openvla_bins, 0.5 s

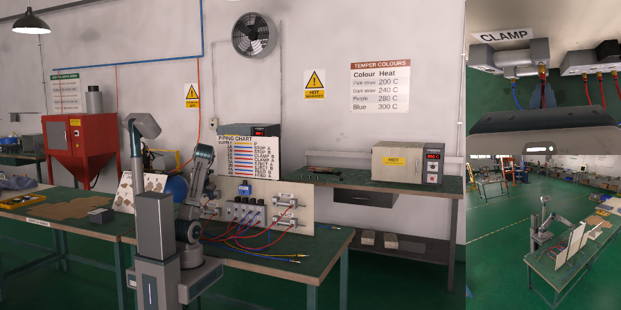R -133 265 2378, 28 78 56, 87 5 -50, 5. Base. Camera 1625, -3 -99 -16

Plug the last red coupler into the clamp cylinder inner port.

128 127 130 129 128 128 47 128 128 128
